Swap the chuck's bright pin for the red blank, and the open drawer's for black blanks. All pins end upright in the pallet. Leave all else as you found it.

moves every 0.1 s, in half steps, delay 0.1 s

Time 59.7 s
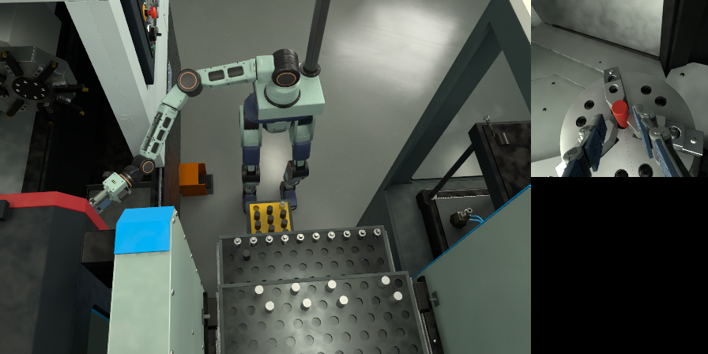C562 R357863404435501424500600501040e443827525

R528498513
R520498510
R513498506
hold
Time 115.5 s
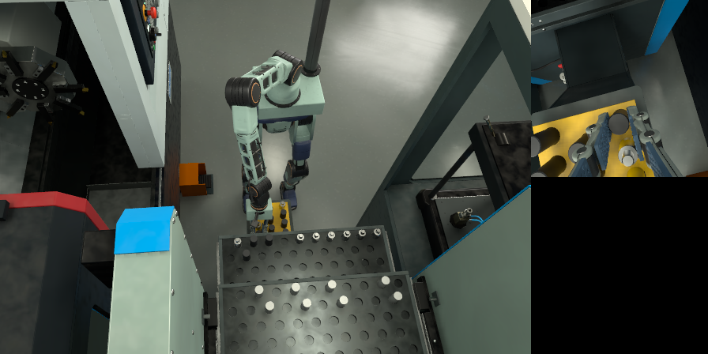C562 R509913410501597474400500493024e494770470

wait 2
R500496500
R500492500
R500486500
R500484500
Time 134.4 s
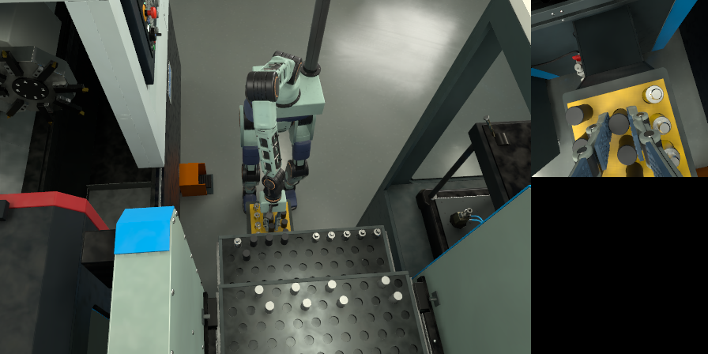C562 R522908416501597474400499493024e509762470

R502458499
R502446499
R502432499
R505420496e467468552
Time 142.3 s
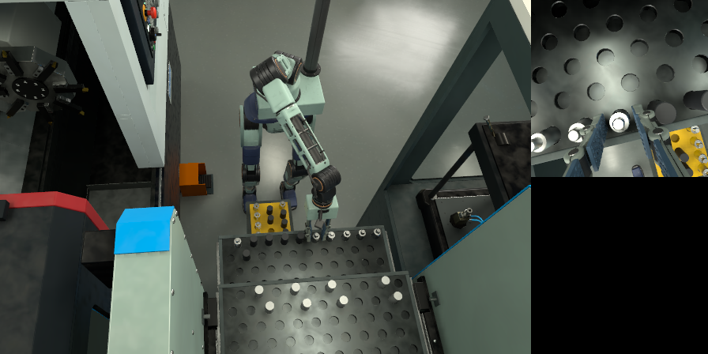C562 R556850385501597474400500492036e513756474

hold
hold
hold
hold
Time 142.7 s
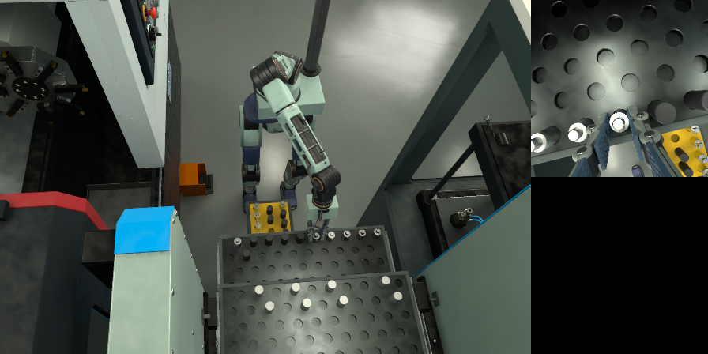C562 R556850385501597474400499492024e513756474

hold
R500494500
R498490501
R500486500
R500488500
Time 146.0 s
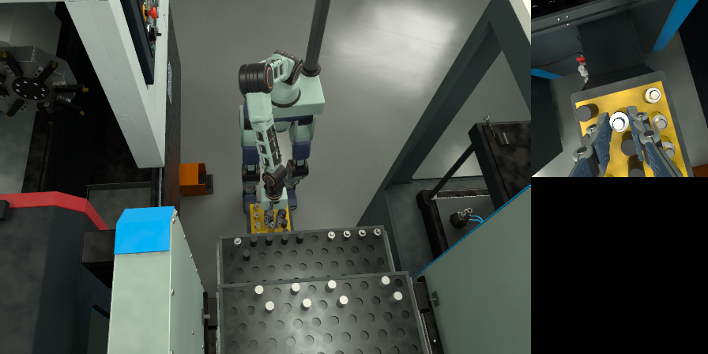C562 R522903416502597475400500492024e503759474

R500522500e519512483
R500512500
R497504499
hold
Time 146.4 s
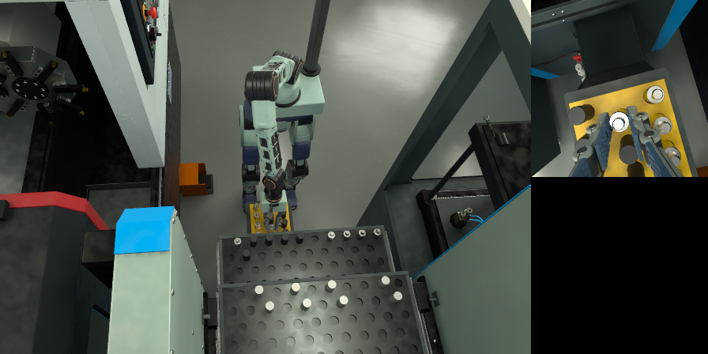C562 R522908416502597475400500493024e508762470

hold
hold
R501500502
R501502502
R500502500
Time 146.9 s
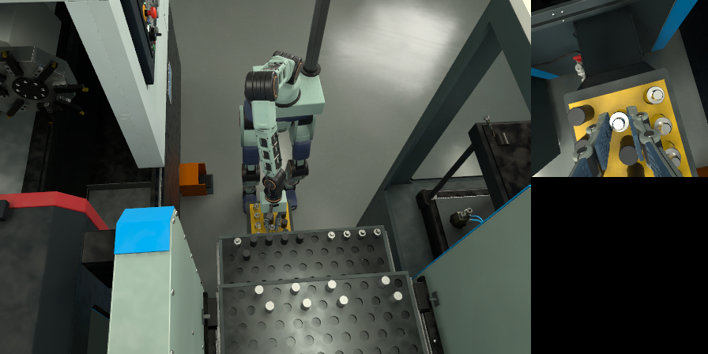C562 R522908416501597474400500492024e508762470

R498504501
R499504503
R501504502
R500506500
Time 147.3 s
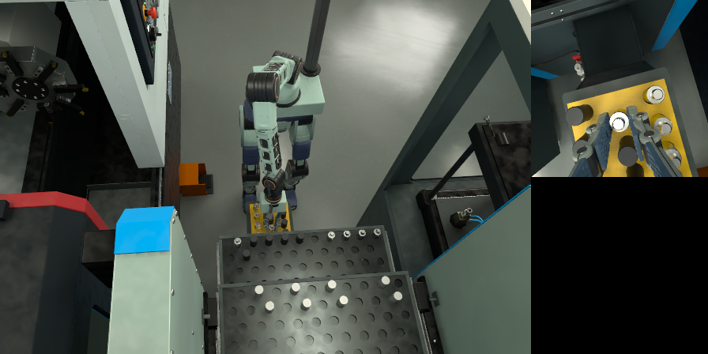C562 R522909416502597474400500492024e509763469

R500508500
R500508500e511506494
R500508500
R500508500
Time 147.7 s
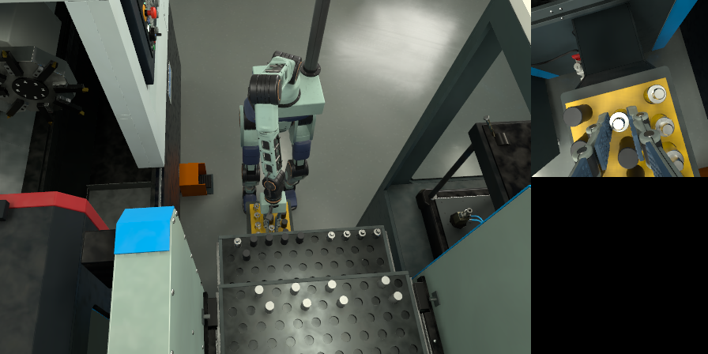C562 R522911416502597474400500492024e511764468

R500508500
R500506500
R500504500
R500504500
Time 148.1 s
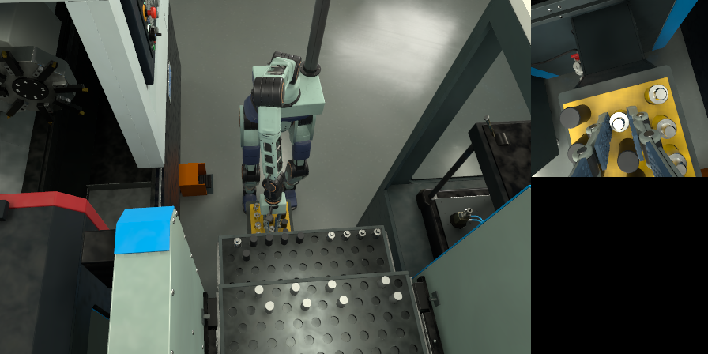C562 R522913416502597474400500492024e514765466

hold
R500500500
hold
hold
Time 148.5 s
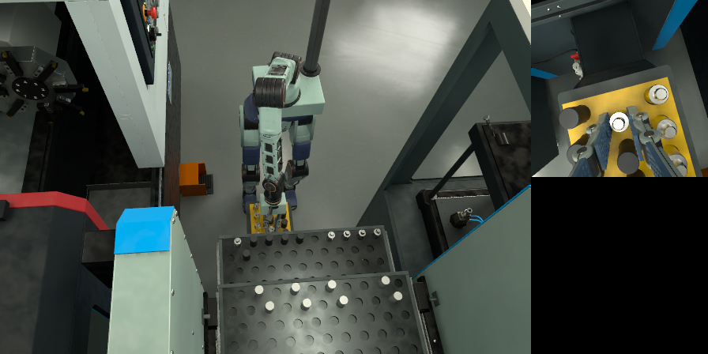C562 R522913416501597474400499492024e514765466

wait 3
R500500500500500500515
R498500501500500500510
hold
hold
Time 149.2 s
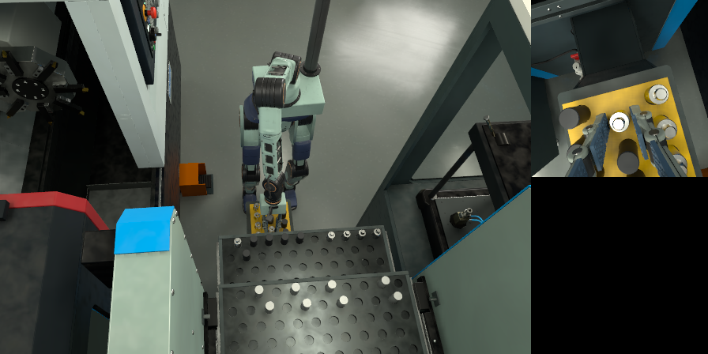C562 R522913416501597474400500492036e514765466

hold
R503494501
R503484501500500500504
R500470500
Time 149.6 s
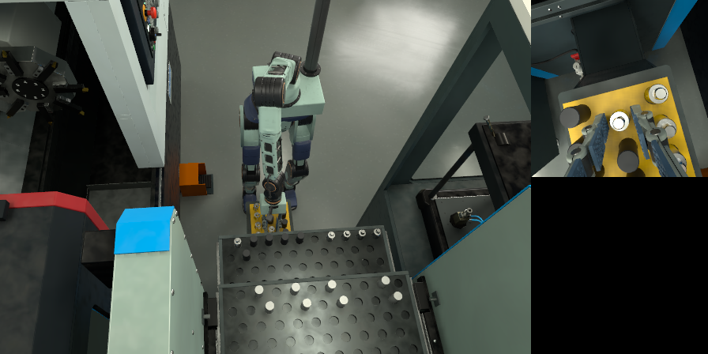C562 R522912416501597474400500492034e514765466

R498460501
R499460509
R498462520
R498478537500500500500
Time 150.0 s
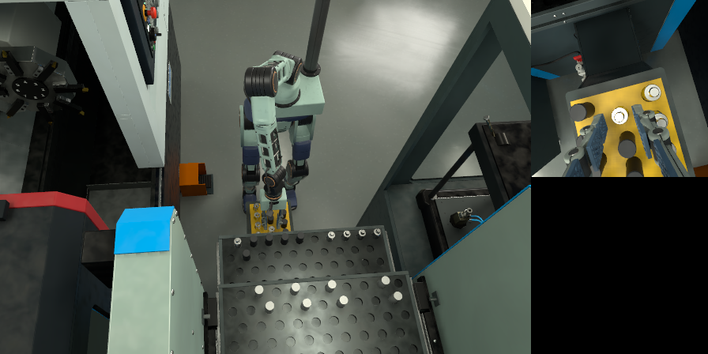C562 R522904417501597474400499492038e508760472

R496500550
R501522544
R502534523
R502536506e585528466
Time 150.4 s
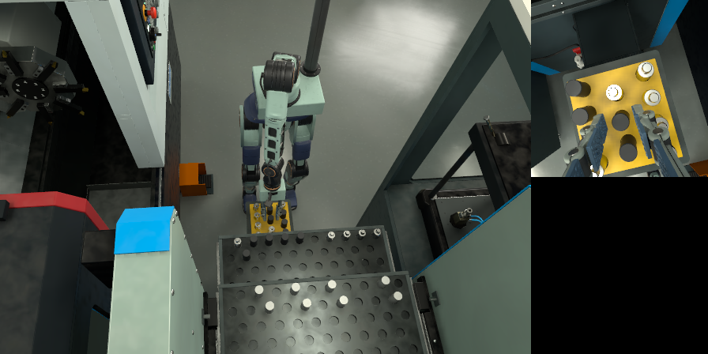C562 R521905426502597474400500492038e521755473

R496532499
R497524499
R500516500
R502508499
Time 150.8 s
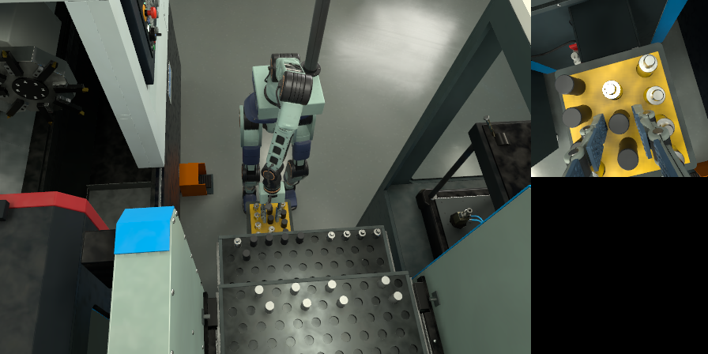C562 R521911426502597474400500493038e533760467

R500504500
hold
R500500500
hold
R500500500500500500476
hold
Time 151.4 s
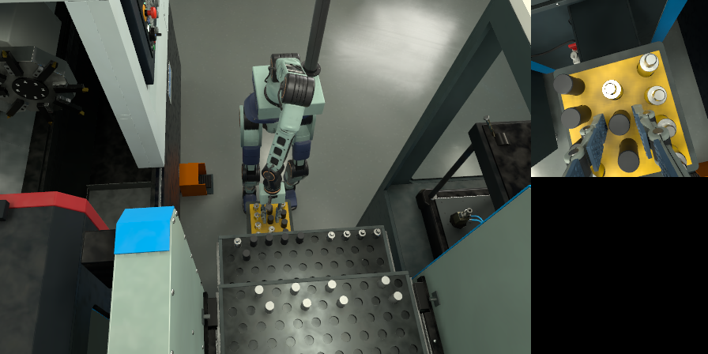C562 R521912426501597474400499493038e535762466

hold
hold
hold
hold
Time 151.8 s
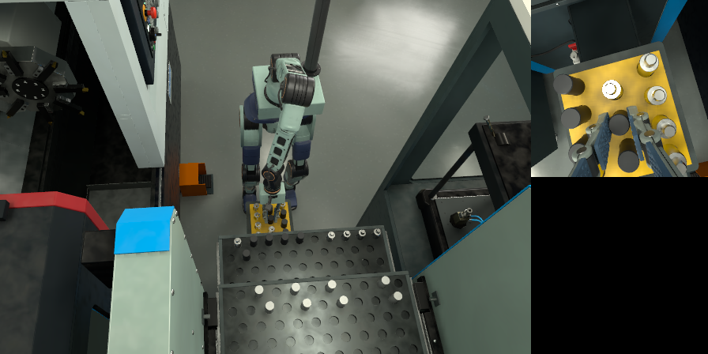C562 R521912426501597474400499493024e535762466

hold
hold
R501496502
R501490502
R500486500
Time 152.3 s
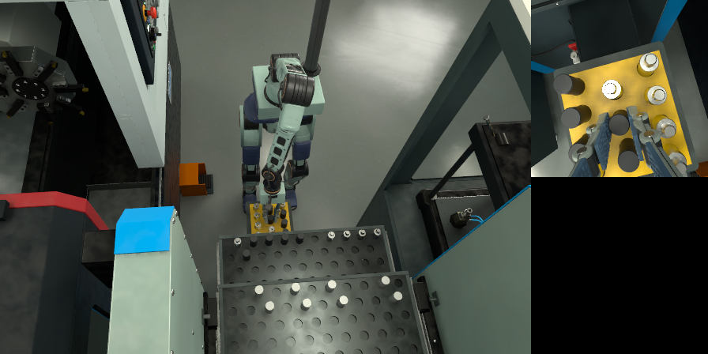C562 R521912426501597474400499493024e535761466

R498486501
R498484501
R500482500
R501478502
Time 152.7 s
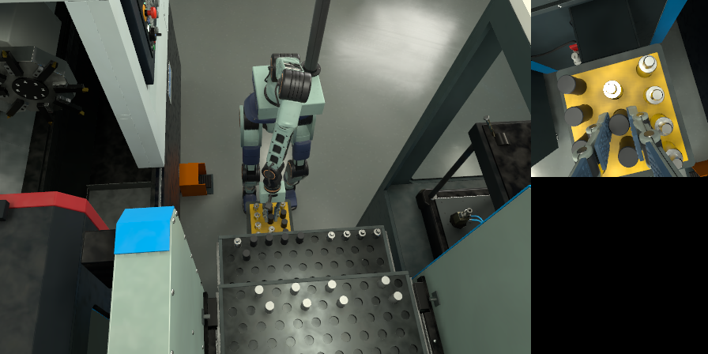C562 R521909426501597474400499493024e532759469

R501474504
R501466504e425476533
R500460500e386478544
R501446496
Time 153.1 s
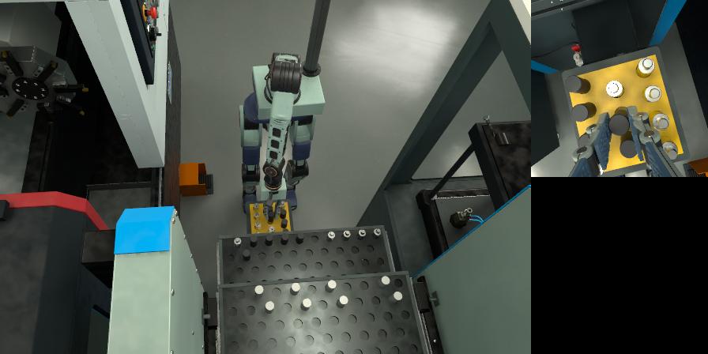C562 R522904427501597475400499493024e523754474

R504430494
R514418493e438472564
R525414487
R533410480
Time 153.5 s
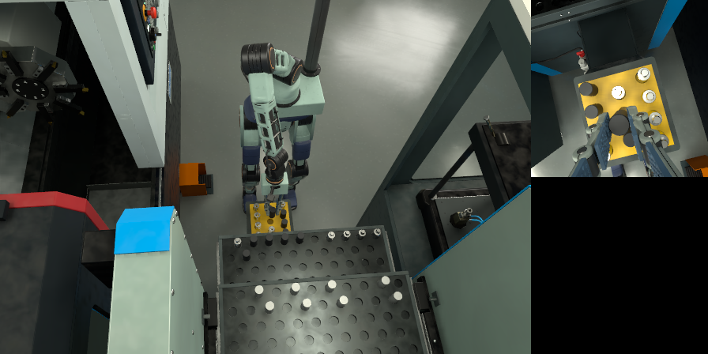C562 R523889426501597474400499493024e504748486

R538410476
R540410475e501480538
R540410475
R539410478
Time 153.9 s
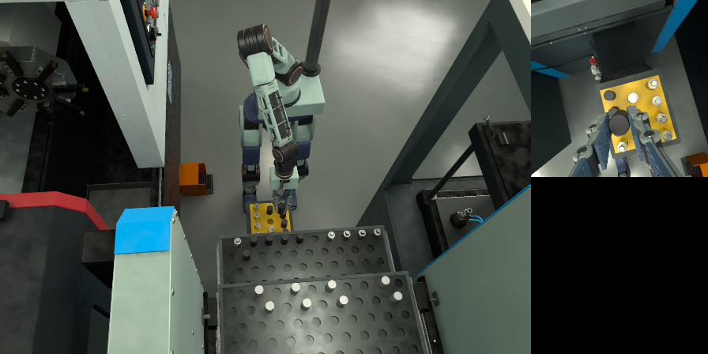C562 R530870421501597474400499493024e502742496

R540412480
R540414480
R539416478e514488514
R537420472
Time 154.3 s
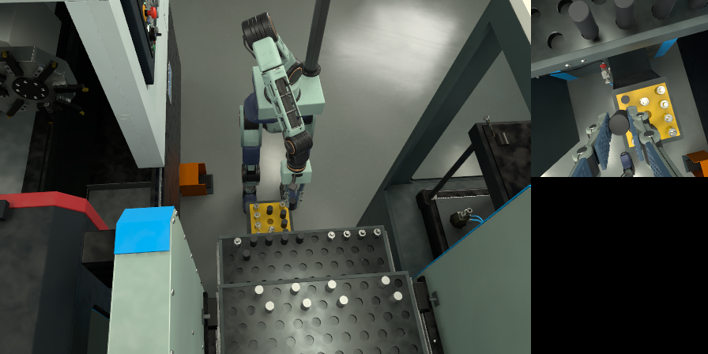C562 R538850417501597475400499493024e506738502

R532430463
R534444452
R532458440
R530470428
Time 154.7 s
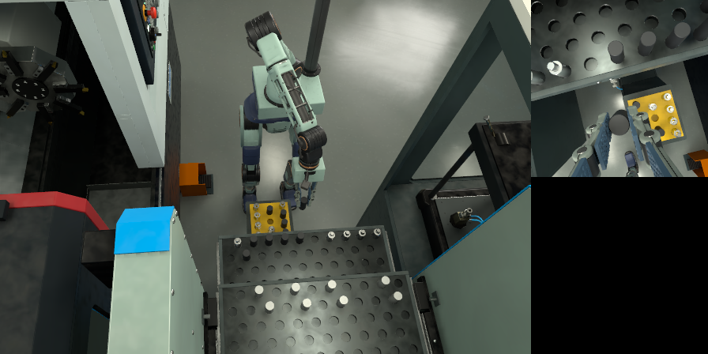C562 R546835409501597475400499493024e509738500

R530480415e506544426
R530494415
R525510427
R520524448
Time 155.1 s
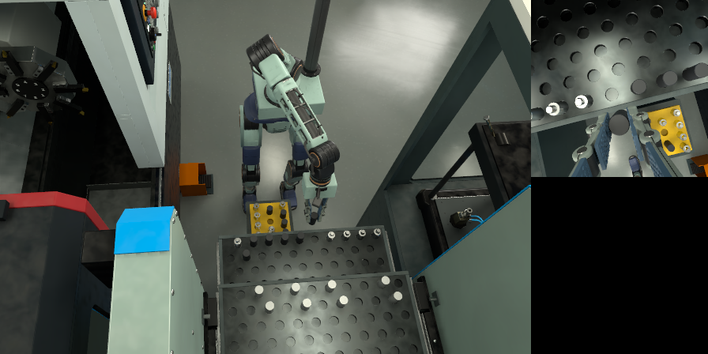C562 R553831392501597476400499493024e511747484

R512540473
R503546490
R499542498
R500530500
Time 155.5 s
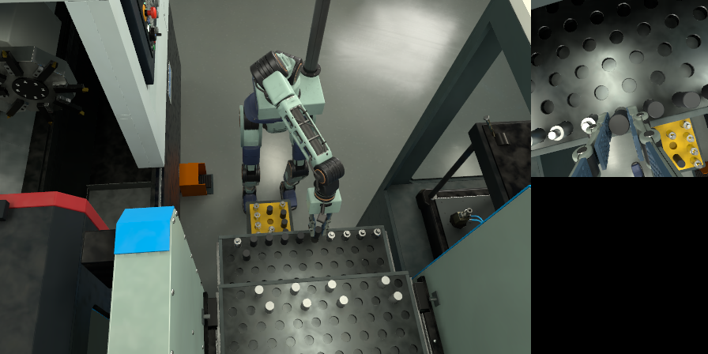C562 R556839385501597475400499493024e513753477

R501520502
R501510502
hold
hold
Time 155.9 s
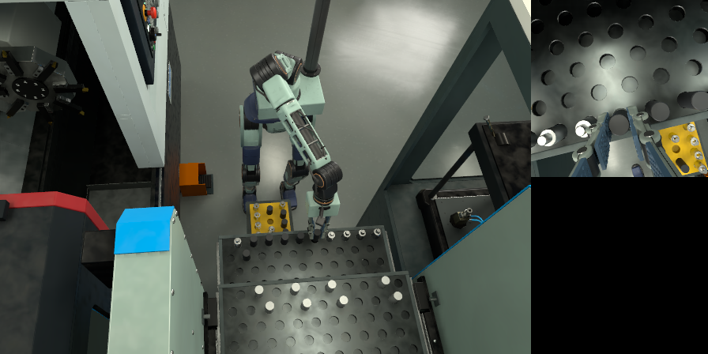C562 R556844385501597474400499493024e513754476

hold
R500502500e493504498
R500506500
R500506500
R500504500
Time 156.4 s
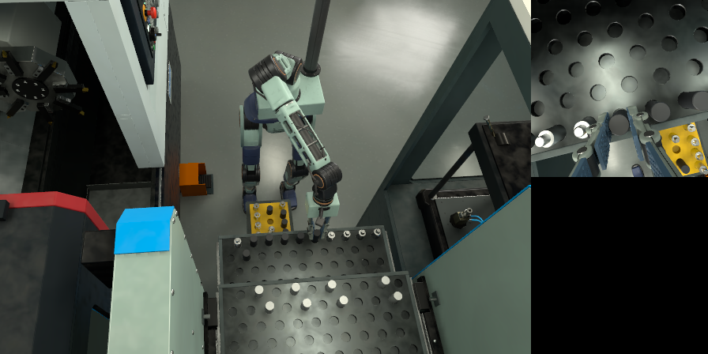C562 R556845385501597474400499493024e512755475

R501504502
R501504502
R500506500
R500508500
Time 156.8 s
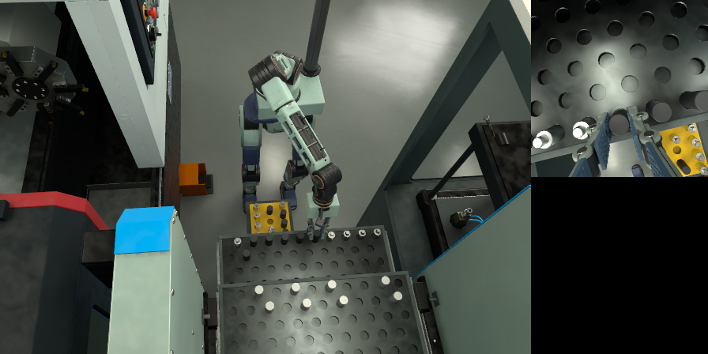C562 R556846385501597474400499493024e512755475

R500510500
R500508500
R501506502
R501504502
